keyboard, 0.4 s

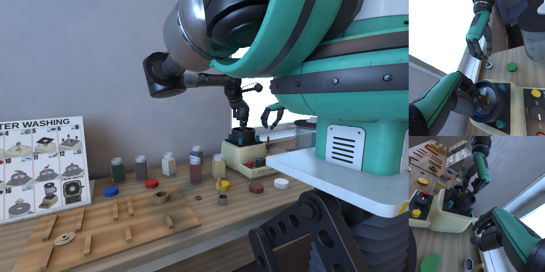R 305 193 941, -26 96 2, -96 -26 6, 10, tips 15 35 124, 21 59 125, 4 60 125, -12 60 122, -27 62 109. L 165 177 866, 0 100 1, -49 1 -87, 2, tips 17 -35 123, 17 -60 125, 6 -45 63, -11 -43 56, -22 -42 51. Base. Camera 343, -1 24 97, 100 3 0

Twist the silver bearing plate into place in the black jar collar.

L> r1 e11 x2
